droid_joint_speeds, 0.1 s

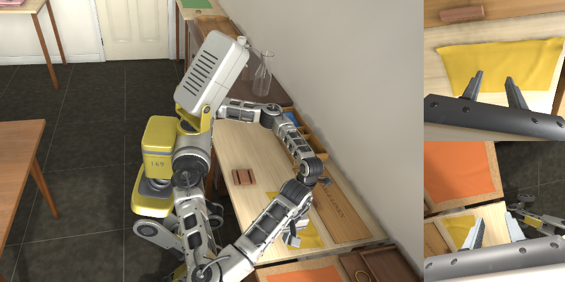R joints 99 78 -73 122 106 -111 -58, 323 -329 171, 0 0 -100, -97 -25 0, 40. L joints 92 -8 -91 65 93 -89 68, 445 -108 53, 0 0 -100, -8 -100 0, 44. Torso joints 280. Base. Camera 101 -802 936, 1 76 -65, 100 4 6

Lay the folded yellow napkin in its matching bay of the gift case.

[0.00, 0.00, 0.00, 0.00, 0.00, 0.00, 0.00, 0.64, -0.05, -0.13, 0.00, -0.17, -0.04, 0.01, 0.63, 0.60, 0.000, 0.000, 0.000, 0.00]
